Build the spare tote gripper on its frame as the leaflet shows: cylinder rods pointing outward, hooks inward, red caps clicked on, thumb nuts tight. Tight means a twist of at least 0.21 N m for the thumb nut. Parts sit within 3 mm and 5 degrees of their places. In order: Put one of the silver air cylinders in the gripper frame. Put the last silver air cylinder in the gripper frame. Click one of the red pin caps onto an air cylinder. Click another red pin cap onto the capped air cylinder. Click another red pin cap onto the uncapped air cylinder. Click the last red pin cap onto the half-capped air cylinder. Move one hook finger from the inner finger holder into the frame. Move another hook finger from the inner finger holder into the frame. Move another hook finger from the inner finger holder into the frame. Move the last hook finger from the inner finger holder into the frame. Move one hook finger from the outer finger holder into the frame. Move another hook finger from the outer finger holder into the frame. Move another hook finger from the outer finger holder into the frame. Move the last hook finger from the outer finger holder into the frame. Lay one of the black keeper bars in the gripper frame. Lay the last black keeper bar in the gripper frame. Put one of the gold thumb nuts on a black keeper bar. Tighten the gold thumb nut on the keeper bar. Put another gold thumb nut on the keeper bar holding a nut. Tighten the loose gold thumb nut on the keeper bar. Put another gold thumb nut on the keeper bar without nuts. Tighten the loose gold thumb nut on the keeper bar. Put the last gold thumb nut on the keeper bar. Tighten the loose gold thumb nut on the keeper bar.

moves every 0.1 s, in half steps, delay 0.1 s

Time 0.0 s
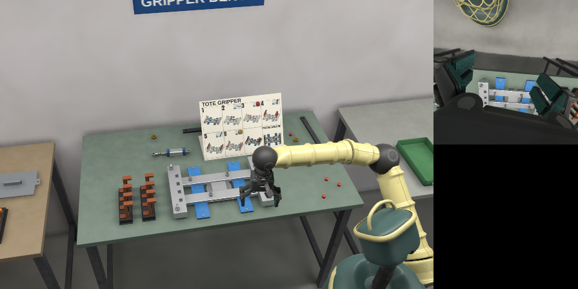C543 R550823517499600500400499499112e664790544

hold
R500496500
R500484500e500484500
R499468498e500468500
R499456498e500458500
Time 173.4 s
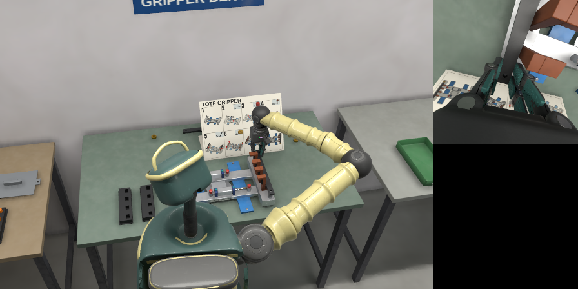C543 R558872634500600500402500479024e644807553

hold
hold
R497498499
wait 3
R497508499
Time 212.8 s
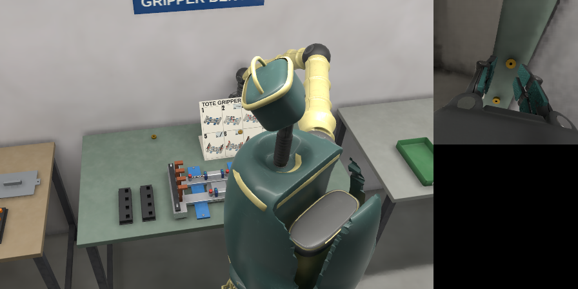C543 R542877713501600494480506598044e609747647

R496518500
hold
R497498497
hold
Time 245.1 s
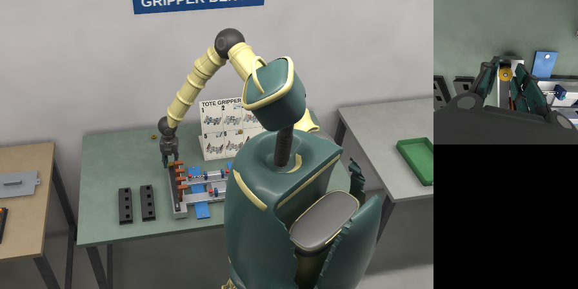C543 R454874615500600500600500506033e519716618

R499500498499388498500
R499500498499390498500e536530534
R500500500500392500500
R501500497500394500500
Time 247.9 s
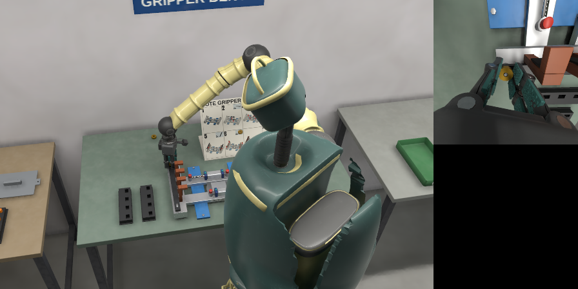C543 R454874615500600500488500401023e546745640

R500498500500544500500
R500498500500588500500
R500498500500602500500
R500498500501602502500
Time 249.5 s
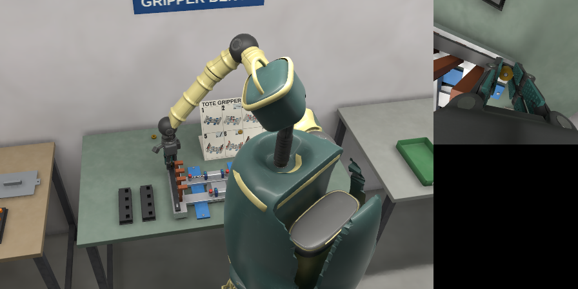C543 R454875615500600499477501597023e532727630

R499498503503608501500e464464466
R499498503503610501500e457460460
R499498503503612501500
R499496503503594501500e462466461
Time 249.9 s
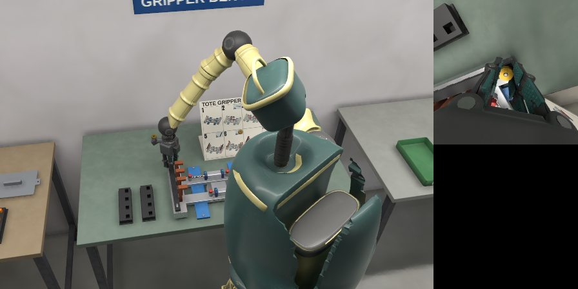C543 R454875615500600499555501583023e525721624

R499496503503564501500
R499496503503536501500
R500496504502518499500
hold
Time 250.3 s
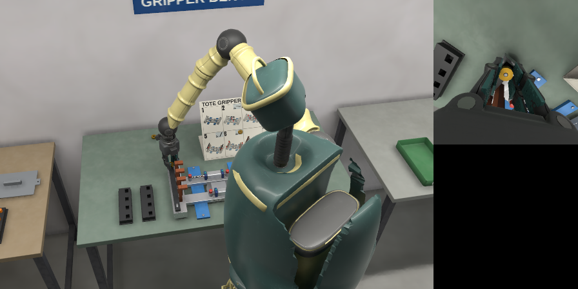C543 R454875615500600500584500555023e520717619

hold
R499496503
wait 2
R499496503501530502500
R499496503501552502500e475482473
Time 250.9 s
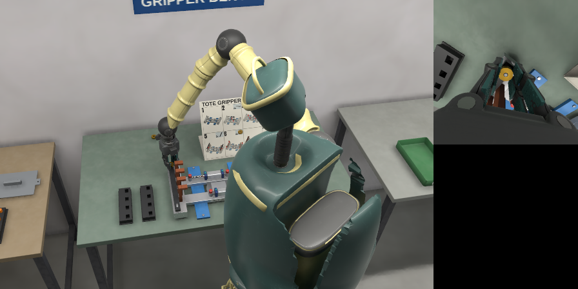C543 R454875615500600500584500554023e520717619

R499496503502540499500
hold
hold
hold
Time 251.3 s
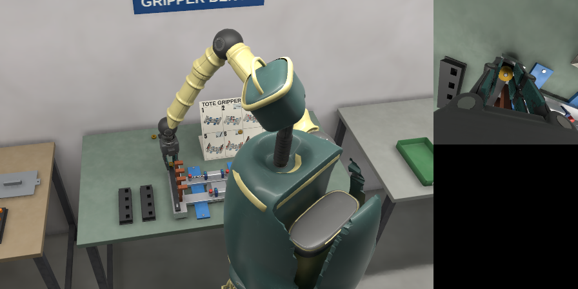C543 R454875615500600500594500533025e517715615

hold
R499496503500504500515
R499496503500502500508
R501496502
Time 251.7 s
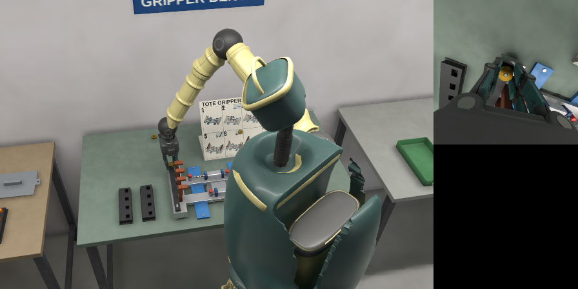C543 R454875615500600499595500531026e516714615

hold
hold
hold
hold
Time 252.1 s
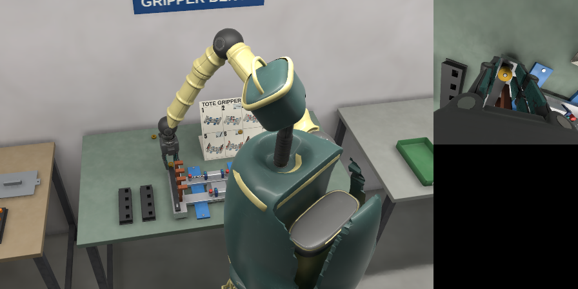C543 R454874615500600500595500530033e517714615

hold
R500480500500498500500
R496462508500494500500
R485468533500480500500
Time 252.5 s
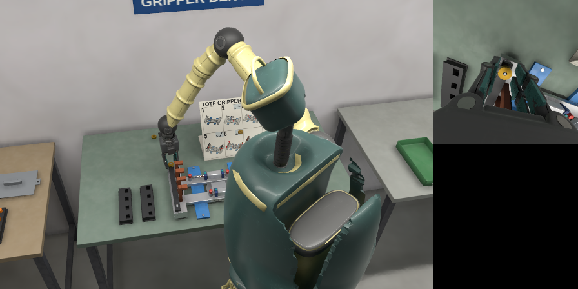C543 R454872615500600500595500532033e517713615

R472488562500462500500
R461504589500442500500
R455512602500426500511
R456514600500420500500
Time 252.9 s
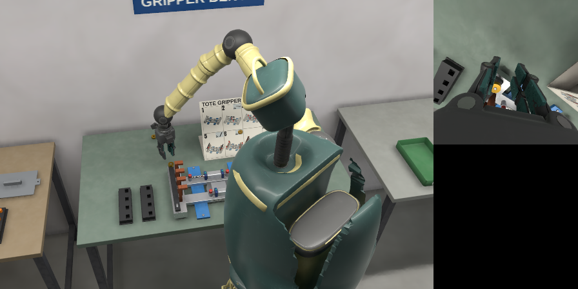C543 R447870631500600499578500562033e526720624

R460514592502420499500
R460514587503422501500
R459516586501422502500
R461518585500424500500
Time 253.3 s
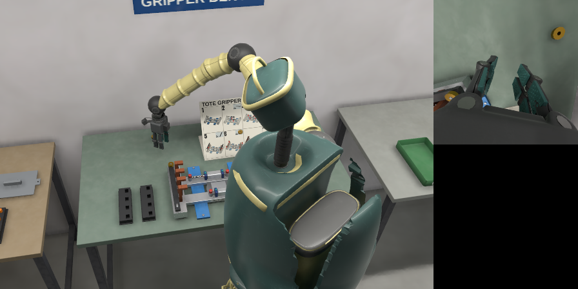C543 R438873651500600499529500596044e531739633

R457520586503422501500e492598507
R455522585503424501500
R459526586503432501500
R461528579501442502500e463602475
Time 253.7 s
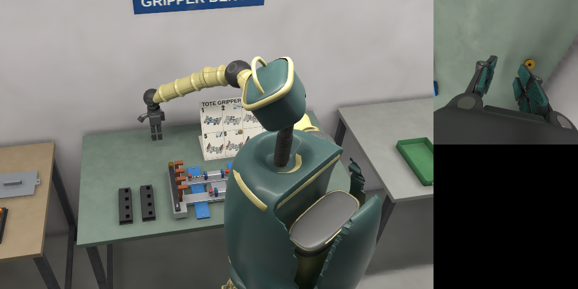C543 R430877671501600499472501596044e529760634

R471528554503460501500e468584476
R483528530503476501500
R490514512503488501500
hold
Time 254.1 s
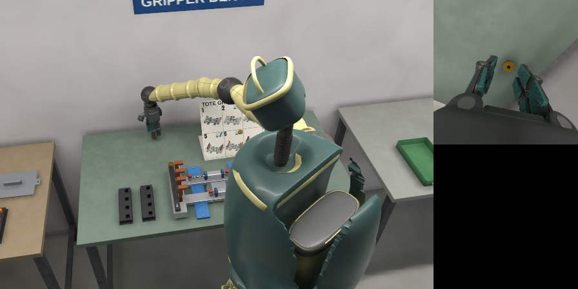C543 R426883682500600499448501585044e521777628

hold
hold
hold
hold
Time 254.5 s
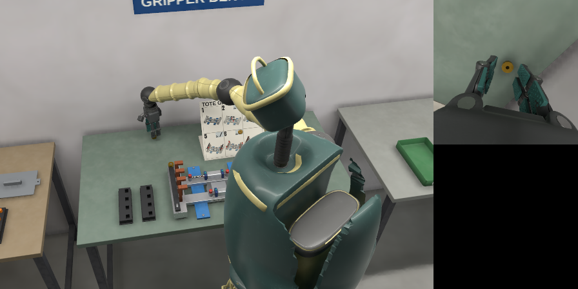C543 R425883682500600500447500585044e521778628

hold
R497498499
hold
hold
R499500498
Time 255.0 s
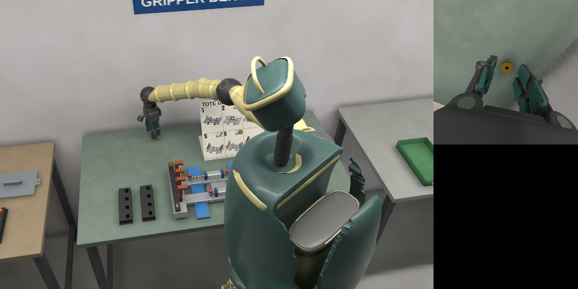C543 R425883682500600500447500585044e520778628

hold
hold
R501518502
R500542506
R500546504
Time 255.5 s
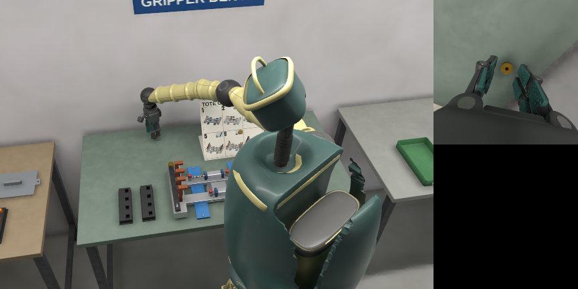C543 R425886683500600500447500585044e520779627

R498530501
R500514500
hold
hold
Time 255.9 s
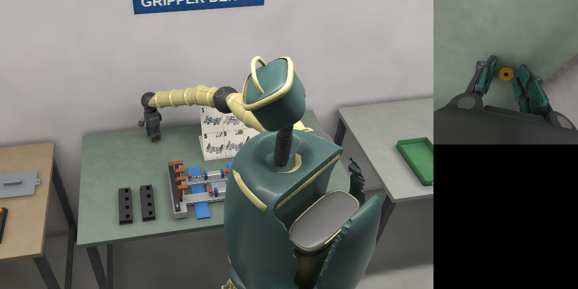C543 R425892683500600500447500585044e517786624

R500500500500500500471
hold
hold
hold
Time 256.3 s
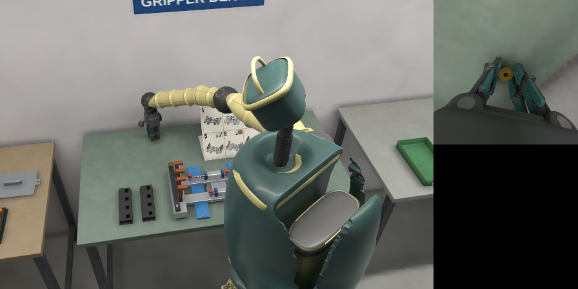C543 R425892683500600500447500585025e517786624

hold
hold
R500498500500500500514
R500498500500500500506
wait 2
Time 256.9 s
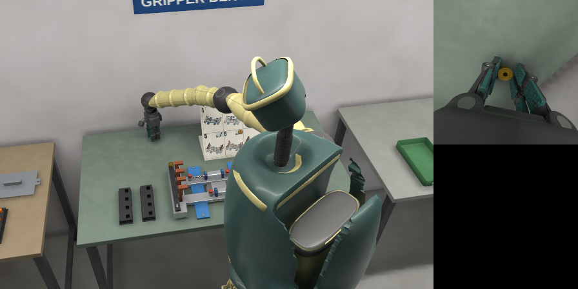C543 R425892683500600500447500585031e517786624

R499500498500484500500
R499500498500444500500
R500498500502430499500
R502498499502458499500
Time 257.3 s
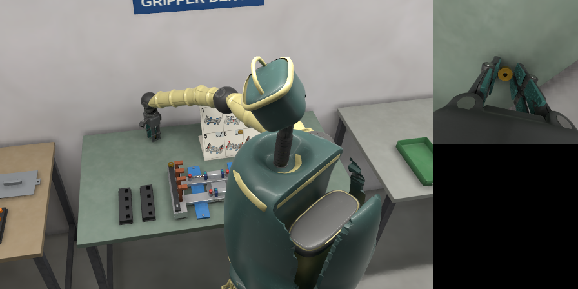C543 R425892683500600500432500573031e517786624

R500498500500488500484
R499500498
R499500498500500500500
hold
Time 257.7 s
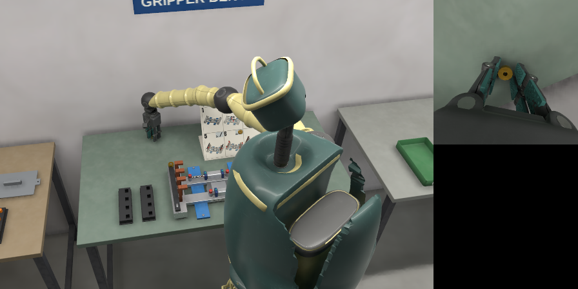C543 R425892683500600500419500559031e518786624

hold
hold
hold
hold
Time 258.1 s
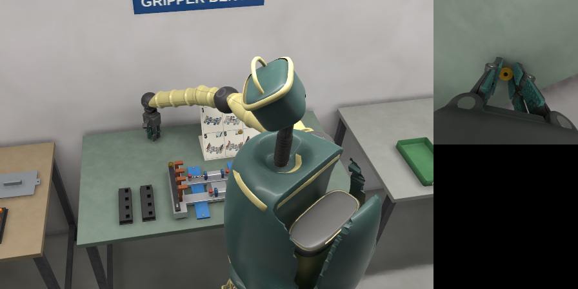C543 R425892683500600500419500559023e518786624

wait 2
R500476500
R500452500
R500442500
R501452497
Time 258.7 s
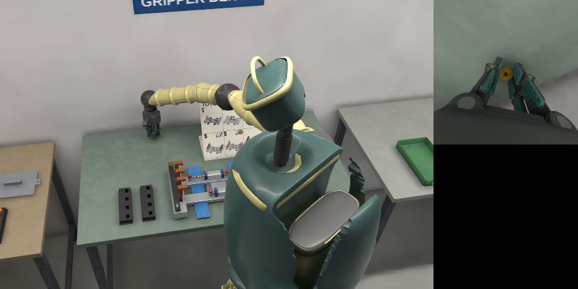C543 R425887683500600501419500559023e520782627

R499474498
hold
R499502498
hold
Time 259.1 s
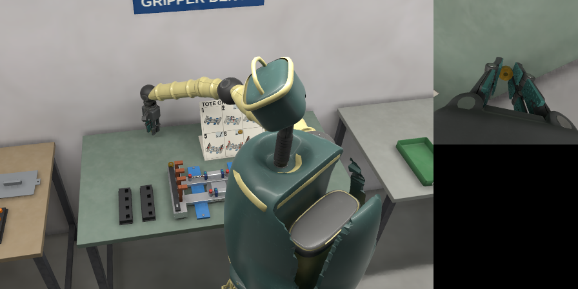C543 R425881683500600500419500559023e521778628

hold
hold
R505494468500488500500
R511492432500472500500
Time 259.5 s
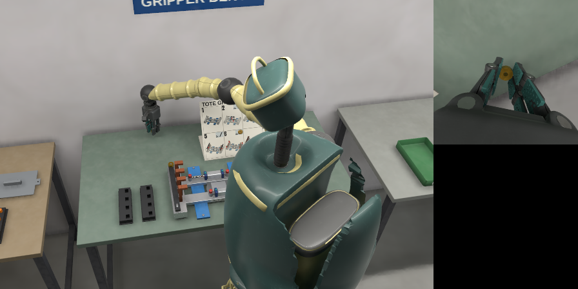C543 R425881683500600500419500559023e522778628

R519486408500458500500e546444532
R523484391497448499500e542446527
R522482383497440499500
R522484383499434498500
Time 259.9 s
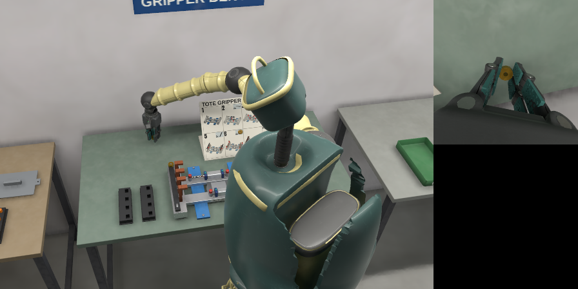C543 R428879664499600501406499533023e531766635

R525484384499430498500
R525486384497426497500
R524484382497422497500
R526486381499420498500
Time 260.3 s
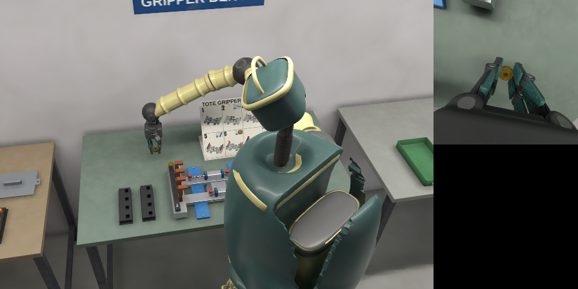C543 R433875639499600501402499481023e537758638

R527484383499418498500
R529484384499418498500
R530486386499418498500
R530486386499418498500
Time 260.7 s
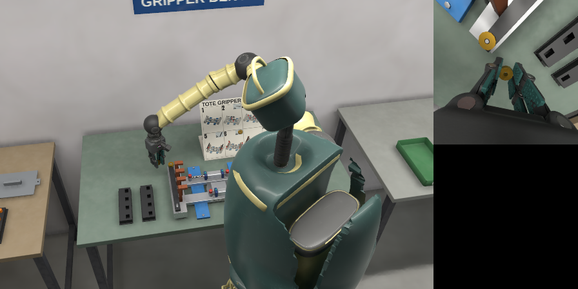C543 R439872613499600501431500428023e539752638

R532486386499422496500
R536486384499422496500
R539486387499426498500
R542488390497430499500
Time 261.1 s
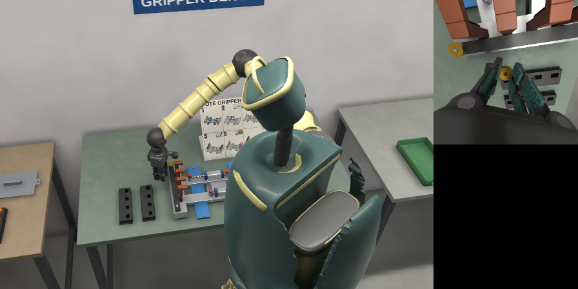C543 R447869588500600501484501401023e535748636

R549490392497434499500
R553492395499438498500e473492484
R556498409499448498500e479496489
R554504428499460498500e484500491
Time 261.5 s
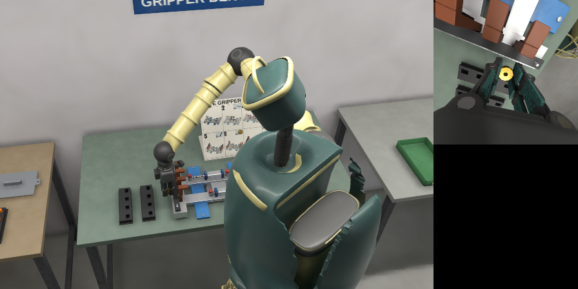C543 R457867564500600501535501406023e530744633

R543510454500472500500
R528514477498484501500
R514510491497492499500
hold
